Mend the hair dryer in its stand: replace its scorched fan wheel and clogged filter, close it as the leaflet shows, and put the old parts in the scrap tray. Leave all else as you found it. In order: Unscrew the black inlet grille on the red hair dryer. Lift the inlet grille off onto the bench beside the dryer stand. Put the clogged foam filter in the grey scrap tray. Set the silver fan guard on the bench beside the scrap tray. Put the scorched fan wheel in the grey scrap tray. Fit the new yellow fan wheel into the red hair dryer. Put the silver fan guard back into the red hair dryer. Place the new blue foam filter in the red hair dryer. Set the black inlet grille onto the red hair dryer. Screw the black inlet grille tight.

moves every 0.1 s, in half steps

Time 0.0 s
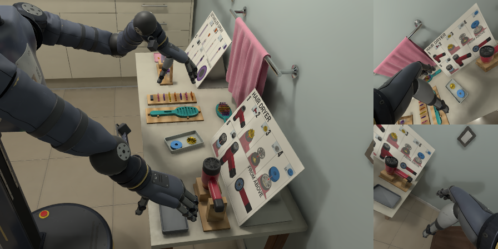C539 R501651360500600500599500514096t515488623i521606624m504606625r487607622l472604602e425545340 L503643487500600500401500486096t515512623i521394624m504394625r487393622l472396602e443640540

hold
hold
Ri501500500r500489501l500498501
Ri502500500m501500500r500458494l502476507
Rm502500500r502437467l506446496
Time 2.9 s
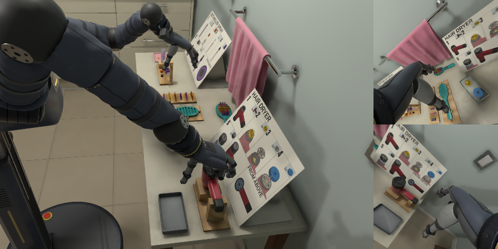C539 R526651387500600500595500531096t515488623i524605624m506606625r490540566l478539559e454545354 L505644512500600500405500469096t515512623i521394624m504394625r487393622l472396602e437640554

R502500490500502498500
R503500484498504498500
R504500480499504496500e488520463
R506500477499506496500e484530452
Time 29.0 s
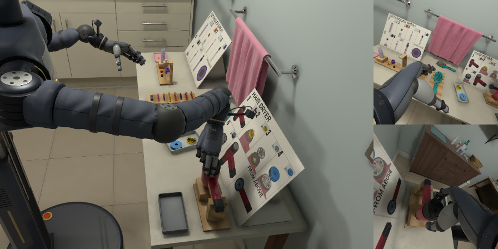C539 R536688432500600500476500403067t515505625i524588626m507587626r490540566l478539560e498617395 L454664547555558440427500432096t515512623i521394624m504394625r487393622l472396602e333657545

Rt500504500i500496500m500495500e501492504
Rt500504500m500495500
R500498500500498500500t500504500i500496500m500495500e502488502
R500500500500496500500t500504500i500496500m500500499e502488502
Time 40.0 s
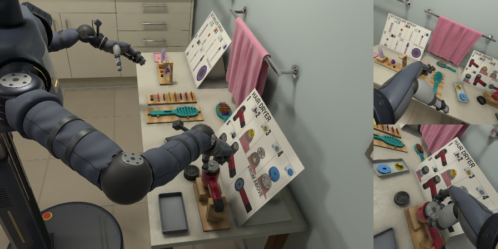C539 R536688432500600500564500577045t515516625i524575626m506575625r490540566l478539559e483612348 L454664547555558440427500432096t515512623i521394624m504394625r487393622l472396602e333658546

R498474500t501512498i499492498m500493498r500500497l501500498
R496460497t501516497i499491498m500492498
R481458491500498500500r500500497l501501497
R463462481500494500500t501516497i499490499r500500497
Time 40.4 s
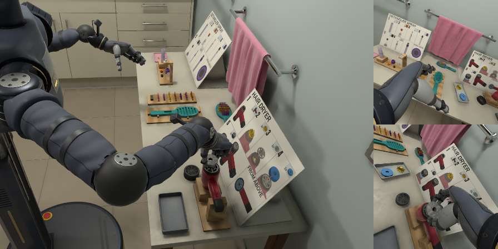C539 R533680431500600500563500578040t515518624i524574625m507571624r490540562l479540556e482610345 L454664547555558440427500432096t515512623i521394624m504394625r487393622l472396602e333658546

R441478467500492500500i499489498l501500498e462484454
R424498458500490500500r500500497l500500498
R420520457500488500500
R424540460500486502500i499489498r500501497l500500498
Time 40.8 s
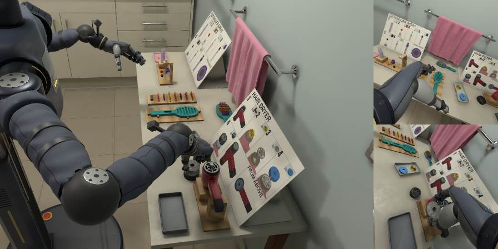C539 R517681422501600500556500583040t515518624i524574625m507571624r490540559l478540554e471609334 L454664547555558440427500432096t515512623i521394624m504394625r487393622l472396602e333657546

R433558465500486502500
R442572471500488502500r500501498l500501498
R455582478500488502500
R469586482500488500500e503516505
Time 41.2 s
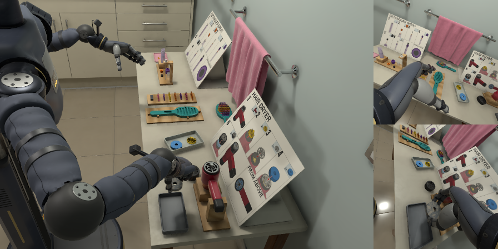C539 R505697416500600500548501588040t515518624i524574625m507571624r490541557l478541552e465612329 L454664547555558440427500432096t515512623i521394624m504394625r487393622l472396602e333657546

R482582489500490500500t503515497r500501499l500501499
R491572494500492500500
R496560497500494500500
R498546500
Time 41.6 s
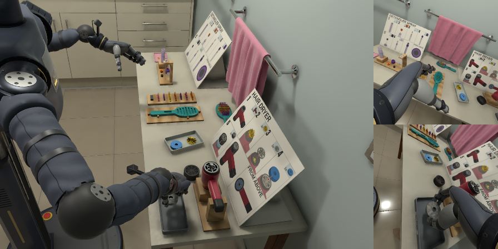C539 R504712414500600500543501590040t516518624i524574625m507571624r490542556l478542551e468617333 L454664547555558440427500432096t515512623i521394624m504394625r487393622l472396602e332657545

R498526500
R500506500
hold
hold
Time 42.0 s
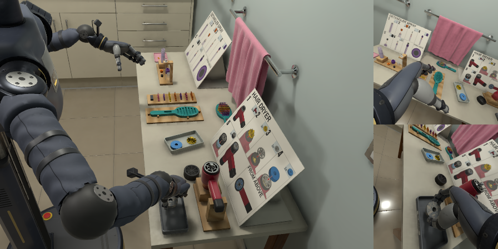C539 R503714414500600500543500590040t516518624i524574625m507571624r490542556l478542551e469618333 L454664547555558440427500432096t515512623i521394624m504394625r487393622l472396602e332657545

R502514500
R502528498
R500532498
R500526500
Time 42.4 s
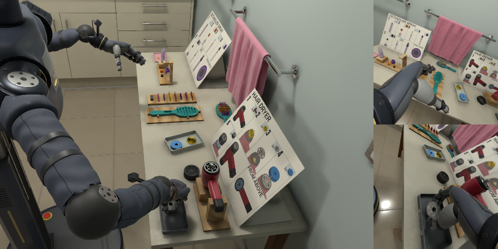C539 R504720414500600500543500590041t516517624i524574625m507572625r490542556l478542551e470621335 L454664547555558440427500432096t515512623i521394624m504394625r487393622l472396602e333657545

R498520500
R500514500
Rt500516498r500501499
hold
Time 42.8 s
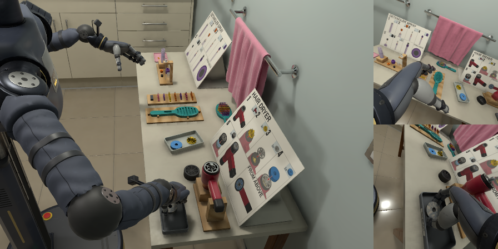C539 R504722414500600500543500590041t516516624i524573625m506572625r490543556l478542551e471623336 L454664547555558440427500432096t515512623i521394624m504394625r487393622l472396602e333657545

hold
R500500500500502500500t501509499i499496499m500497499
R500500498500504500500t501500500i500501500m500499500
R500500498500504500500t501499500i500502500m500501500r500499500
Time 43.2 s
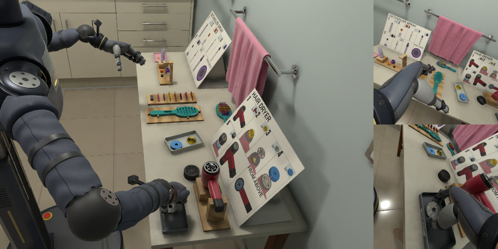C539 R504722414500600500544500590044t516515625i524574625m506573625r490543555l478542551e470623335 L454664547555558440427500432096t515512623i521394624m504394625r487393622l472396602e333657545

R500498500500504500500t500497500i500503500m500502500
R500498500500504500500t500497500i500504500m500504500
R498494500500504500500t500495500i500507500m500507500r500499502l500499501
R500478500t499498500m500507500r500499504l501497503
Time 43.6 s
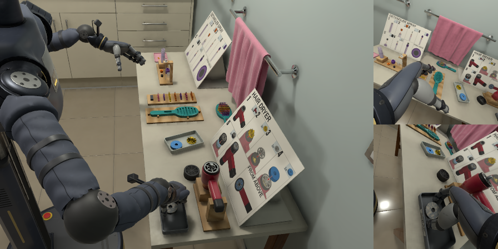C539 R504721414500600500547500588054t516511625i524580625m506579625r490541557l478541551e469624335 L454664547555558440427500432096t515512623i521394624m504394625r487393622l472396602e333657545

R500460500500502500500r500499507l500499504
R500438500500504500500i499501500l501499503
R502420500500506500500r500499503l500501504
R507410505500510500500r500500502
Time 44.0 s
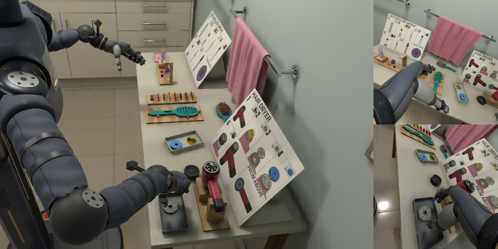C539 R504706414500600500550500586056t515511625i524582625m506582625r490540563l478540557e466618331 L454664547555558440427500432096t515512623i521394624m504394625r487393622l472396602e333657545

R513406508500512500500r500500502l500500502
R520408512500512500500r500500502l500500501
R530412516500514502500r500500502
R544420524500514502500l501499502e522476512
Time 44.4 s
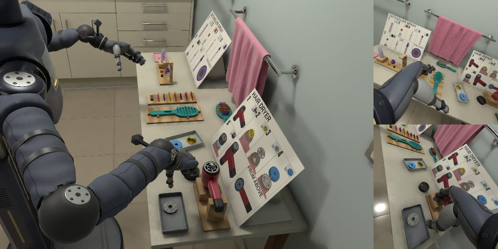C539 R510686417500600500559500581056t515511625i523582625m506582625r490540566l478540558e463613328 L454664547555558440427500432096t515512623i521394624m504394625r487393622l472396602e333657545

R559432533500512500500e538482527
R572454540500512500500e548492537
R578476543500514500500
R576492540500512500500
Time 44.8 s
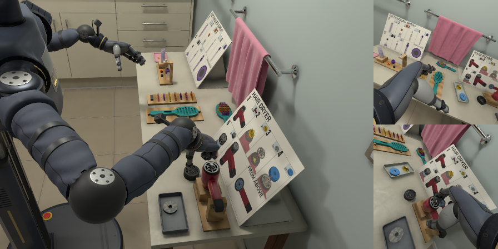C539 R525677426500600500567500575056t515511625i523582625m506582625r490540566l479539560e473610336 L454664547555558440427500432096t515512623i521394624m504394625r487393622l472396602e332657545

R567504537500510500500
R552512530500508498500
R538514523
R520510512500502498500
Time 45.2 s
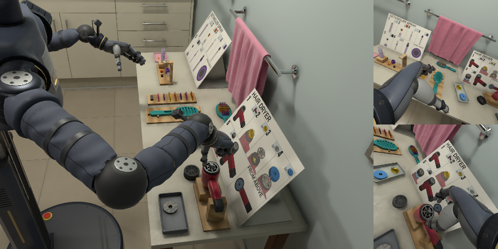C539 R536680432500600500570500572056t515511625i523582625m506582625r490540566l479539560e481613345 L454664547555558440427500432096t515512623i521394624m504394625r487393622l472396602e332657545

hold
hold
hold
R500500500
R500502500t500504500i500496500m500496500
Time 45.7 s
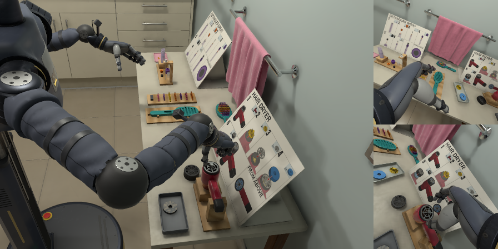C539 R536680432500600500570500571056t515511625i523582625m506582625r490540566l479539560e482613346 L454664547555558440427500432096t515512623i521394624m504394625r487393622l472396602e332657545

R498512498t500512500i500488500m500488500
R495524495t500512500i500488500m500488500
R495528495t500511500i500488500m500488500
R498526498t500509500i500495500m500495500e503502505
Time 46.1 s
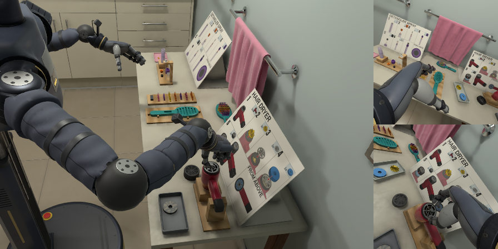C539 R535684431500600500570500571031t515523625i524569625m506569625r490540566l479539560e482615346 L454664547555558440427500432096t515512623i521394624m504394625r487393622l472396602e332657545

R500520500t500504500i500495500m500495500
R502512500t500504500i500497500m500497500
R500508500t500505498i500496499m500497499r500500499l500500499
Rt500502500i500499500m500499500r499500500l500499500
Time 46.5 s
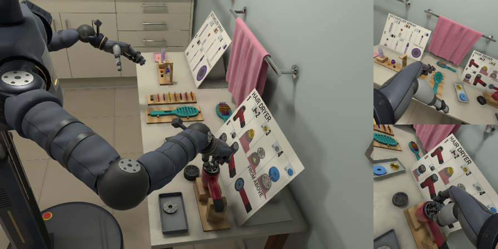C539 R535687431500600500570500571021t515529625i524564625m506565625r490540566l479539560e482615346 L454664547555558440427500432096t515512623i521394624m504394625r487393622l472396602e332657545

Rl500499500
hold
hold
R500500500500502500500t500504500i500496500m500496500l500501500
R500500500500504500500t500505500i500495500m500495500
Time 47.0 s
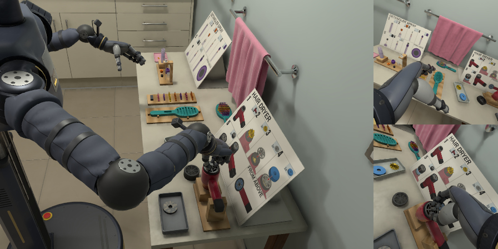C539 R535687431500600500571500571017t515531625i524563625m506563625r490540566l479539560e482615346 L454664547555558440427500432096t515512623i521394624m504394625r487393622l472396602e332657545

R500500500500504500500t500506500i500495500m500495500
R500500500500504500500t500505500i500495500m500495500
R498500500500504500500t500505500i500495500m500495500
R500500500500504500500t500501500i500494500m500495500
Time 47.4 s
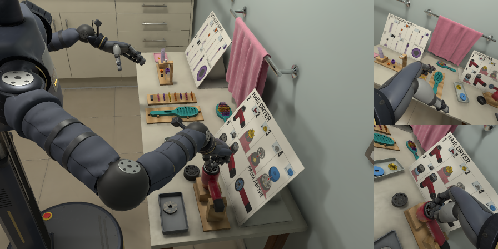C539 R535687432500600500573500568005t515536625i524557626m507557626r490540566l478539560e482615346 L454664547555558440427500432096t515512623i521394624m504394625r487393622l472396602e332657545

R500500498500506500500t500505498i499498499m500498499
Rt501511496i499497498m499497497r500500497l501500498
R498502500500504500500t501515494i499495497m499495496
R500500500500504500500t501513495r500500497l501500497
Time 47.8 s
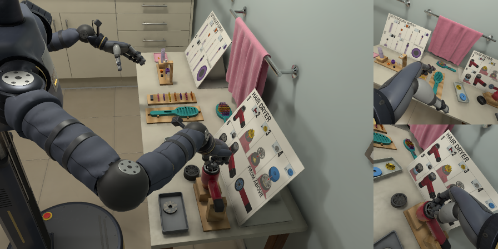C539 R535688431500600500576500566002t515539624i524557625m506556624r490540564l479539558e482616346 L454664547555558440427500432096t515512623i521394624m504394625r487393622l472396602e332657545

R500498500500504500500t501512496i498493497r500500497
R500498500500506500500m500495498l501500498
R500496500r500500497l500500498
R500490500500504500500
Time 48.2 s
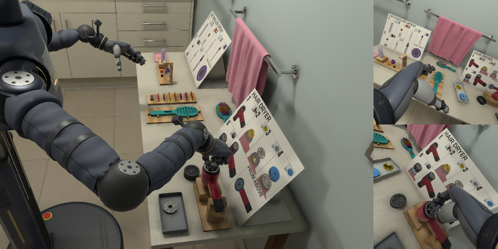C539 R535687431500600500578500563002t515539624i524557625m506556625r490540560l479540555e482616346 L454664547555558440427500432096t515512623i521394624m504394625r487393622l472396602e332657545

R498474502r500501497l500501498
R493460503
R479454506498498500500r500501498l500501498
R459460511498496500500
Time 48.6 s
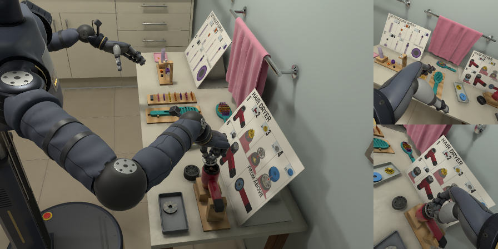C539 R532679432500600500578500563002t515539624i524557625m506556625r490541558l478541553e481613345 L454664547555558440427500432096t515512623i521394624m504394625r487393622l472396602e332657545

R443476514500496500500
R434498516500496500500t501511496r500501499l500501499
R434528516500496502500
R438556517500494502500e501522504
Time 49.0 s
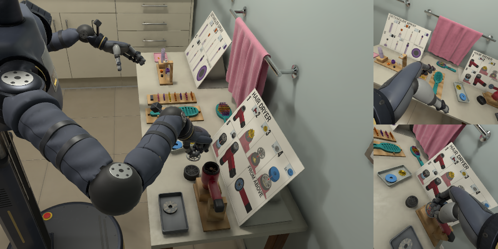C539 R520679435500600500576500565002t515539624i524557625m506556625r490542557l478542552e479614343 L454664547555558440427500432096t515512623i521394624m504394625r487393622l472396602e332657545

R448578515500494500500i498492497r500501499e503530509
R459588511500494500500
R470594507502494502500
R479594504502494500500
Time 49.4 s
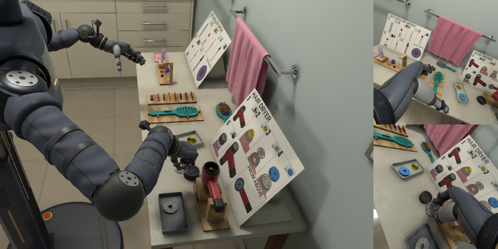C539 R510698438499600500573500568002t515539624i524557625m506556625r490542556l478542551e480623346 L454664547555558440427500432096t515512623i521394624m504394625r487393622l472396602e332656545

R488588500500494500500
R492582501500496500500e501538516
R496568499500496498500e501532516
R498556500
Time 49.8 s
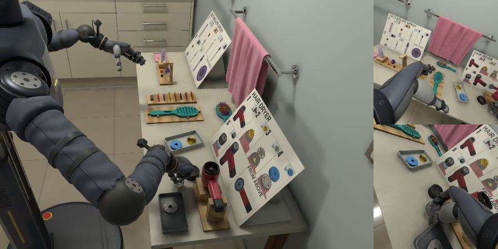C539 R508717438500600500570500571002t515539624i524557625m506556625r490542556l478542551e480631349 L454664547555558440427500432096t515512623i521394624m504394625r487393622l472396602e332657545

R500540500500500500500
R500526500
R500512500
hold
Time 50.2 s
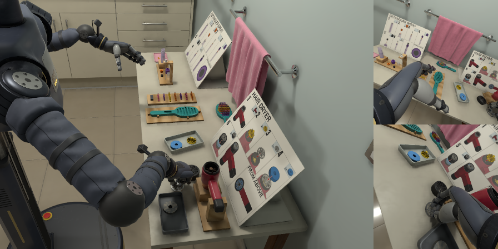C539 R508722438500600500570500571002t515539624i524557625m506556624r490542556l478542551e479635351 L454664547555558440427500432096t515512623i521394624m504394625r487393622l472396602e333657545

R500500500
hold
Rt501508497i499494498m500497499 L503500496t500496501i500504501m500504500r500504500l500503502
R500500500500502500500t500503499i500498499m500499499 L512500480m500505500r500505500
R500500500500504500500t500499500i500501500m500501500 L526502460t500496501i500506501m500505500r500505500l500503502
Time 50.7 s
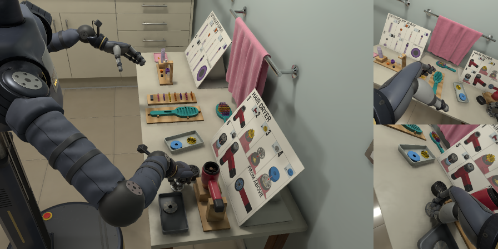C539 R508722438500600500571500571003t515538624i524557625m506556625r490542556l478542551e479635351 L455664545555558440427500432096t515509624i521398625m504397625r488397622l472398604e333658545

R500500500500504500500t500498500i500502500m500502500 L538504438498500500500i500502500m500501500r500504500l500503502
R500498500500504500500t500497500i500503500m500503500 L547506423t500492502i500503501m500501500
R500498500500504500500t500496500i500504500m500504500 L554508416t500497500i500501500m500503500
R500494500500504500500t500493500i500507500m500507500r500500503l501498503 L554510414t500494501i500503500m500502500
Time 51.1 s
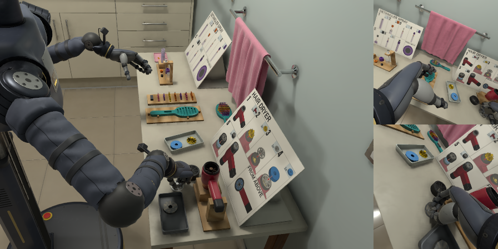C539 R508722438500600500573500569010t515535624i524561625m506559624r490542556l478542551e479636351 L465665529555557439427499432087t515503625i521402626m504400625r488401622l472402606e345669542

R500478500i500505500r500499504l500499503 L555512412t500490502i500506501m500503501
R500460500t500496500m500504501r500500505l500499504 L557512411500500498500t500502499i500499499m500501500
R502440498t500498500r500499505 L557512411
R509424497r500500503e507454483 L557512413
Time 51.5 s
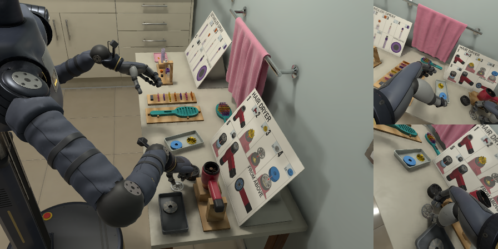C539 R508716438500600500574500568021t515529624i524566625m506565625r490542561l478540555e479632348 L476668512556556439427500432082t515500626i521404626m504402626r488401622l472402606e363682529

R515414497500498500500r500500502l500500502e507446483 L557512413498500500500i500499500
R521410496500496500500r500500502e503446482 L557512411e564522438
R532410492 L557514413e562508473
R545416490500496502500l501500501 L556518415e565502500
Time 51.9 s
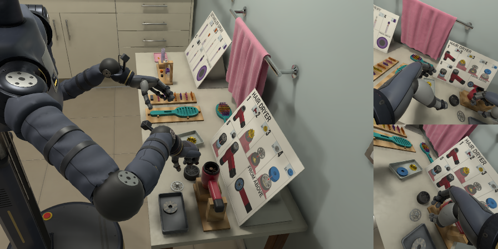C539 R513694437500600500572499569022t515529624i524566625m506566625r490541565l478540558e480620345 L491671490556556439427500432087t515504624i521402625m504402625r488401622l472402606e378687517

R557426490r500499501 L556520417e570498507
R565438487500498500500 L556520417498502500500e574496505
R568456484500498500500r500499501l500499501 L558522417e579492504
R566476484500498500500 L558524415e581486501
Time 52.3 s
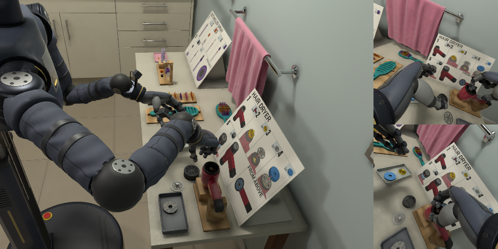C539 R525681435500600500571500570022t515529624i524566625m506566625r490540566l479540558e481612344 L502675474556555438426499433087t515504624i521402625m504402625r488401622l472402606e395686518

R555496488500498500500 L558526417500500498500e574486483
R538510491 L557530421e559492456
R519510495 L551532430e543494443
L546532437498500500500e536492448
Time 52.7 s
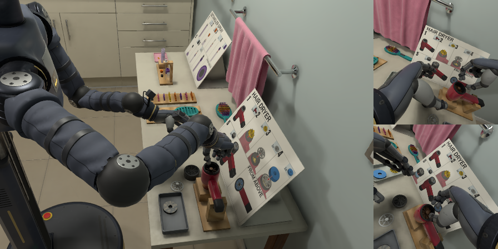C539 R536681432499600500570500571022t515529624i524566625m506566625r490540566l478539559e482612346 L516682454556555438426500433087t515504624i521402625m504402625r488401622l472402606e408684510

Rl501500501 L537530452e534490470
L528526467e533488488
L517516485e521492498
hold
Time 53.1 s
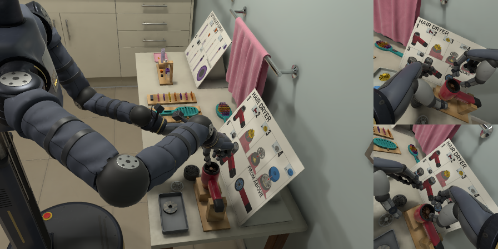C539 R536681432500600500570500571022t515529624i524566625m506566625r490540566l479539560e482612346 L523687446557554438426500433087t515504624i521402625m504402625r488401622l472402606e415681506

hold
hold
hold
hold
Rt500495502i499506502m500496497
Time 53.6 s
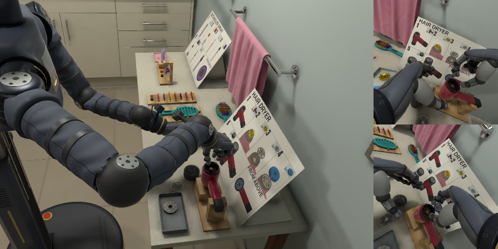C539 R536681432500600500570500571022t515529624i524566625m506566625r490540566l479539560e482612346 L523687446556554438426500433087t515504624i521402625m504402625r488401622l472402606e415682506

Rt500483503i497519503m499484486
Rt500470501i494530501m500477467
Rt500467497i495530497m501483461
Rt500476496i494520495m501495470
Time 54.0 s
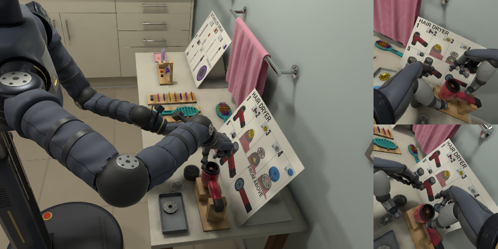C539 R536681432500600500570500571054t515500626i519596627m506542592r490540566l479539560e482612346 L523687446556554438426500433087t515504624i521402625m504402625r488401622l472402606e415682506

Rm501500485
Rm500500495
Rm500501496
Rt501504501i500496501 L500502498
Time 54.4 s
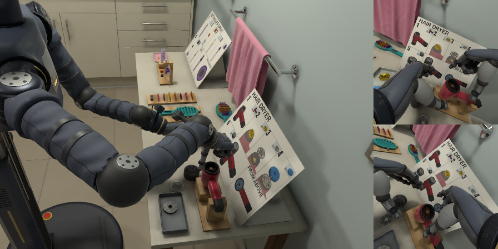C539 R536681432500600500570500571070t515488623i515603625m506542577r490540566l479539560e482612346 L523687446556554438426500433087t515504624i521402625m504402625r488401622l472402606e415682506

R500500500t501511502i500488501 L510510488e516492499
Rt500515501 L523522476e533484500
R500502500t500512500i500493499 L533530465e545478496
Rt500510499i500492499 L536536460e551472489
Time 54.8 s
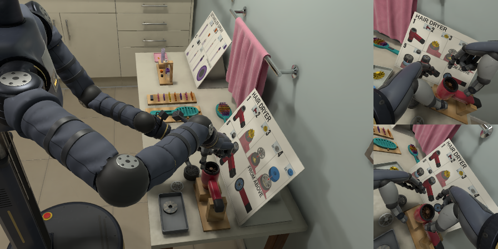C539 R536681432500600500570500571049t515503625i515590626m506544575r490540566l479539560e482612346 L527692441557554438426500433087t515504624i521402625m504402625r488401622l472402606e421679506

R500502500t500511500i500490500 L533534461e547472486
R500502500t500513500i500489500 L528528469e539474485
Rt500512500i500488500 L520520477e531480485
Rt500509500i500488500 L515512484e520484489
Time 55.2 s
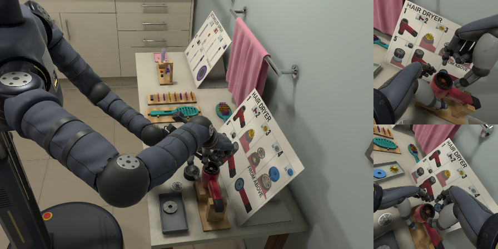C539 R536682432500600500570500571031t515515624i515578626m506544575r490540566l479539560e482612346 L533698434557554438426500433087t515504624i521402625m504402625r488401622l472402606e430673502

Rt500508500i500487500 L507506493e511492494
Rt500509500i500488500
Rt500510500i500493500
Rt500502500i500495499
